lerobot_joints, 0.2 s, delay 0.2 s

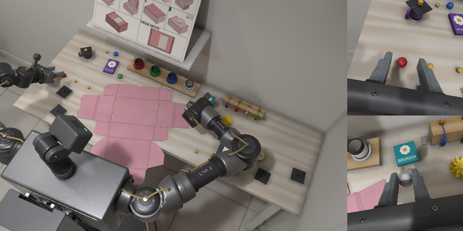R joints 92 44 -97 113 -65 -43 -28, 630 -279 851, 71 -2 -71, -3 -100 0, 24. L joints 77 83 -90 120 -31 -26 -78, 545 449 848, 76 -12 -64, -16 -99 0, 46. Torso joints 609. Camera -147 -412 2138, 46 16 -87, 38 -93 3
{"right_j1.pos": 91.5, "right_j2.pos": 44.3, "right_j3.pos": -97.4, "right_j4.pos": 112.8, "right_j5.pos": -64.6, "right_j6.pos": -42.9, "right_j7.pos": -27.8, "right_grip.pos": 22, "left_j1.pos": 77.0, "left_j2.pos": 82.8, "left_j3.pos": -89.6, "left_j4.pos": 120.4, "left_j5.pos": -30.9, "left_j6.pos": -26.2, "left_j7.pos": -77.8, "left_grip.pos": 42, "t1.pos": 609.2}

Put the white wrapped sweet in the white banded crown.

{"right_j1.pos": 90.6, "right_j2.pos": 37.4, "right_j3.pos": -96.6, "right_j4.pos": 100.0, "right_j5.pos": -53.1, "right_j6.pos": -35.5, "right_j7.pos": -46.0, "right_grip.pos": 19, "left_j1.pos": 74.8, "left_j2.pos": 82.7, "left_j3.pos": -87.6, "left_j4.pos": 120.2, "left_j5.pos": -30.7, "left_j6.pos": -26.2, "left_j7.pos": -78.1, "left_grip.pos": 42, "t1.pos": 611.0}
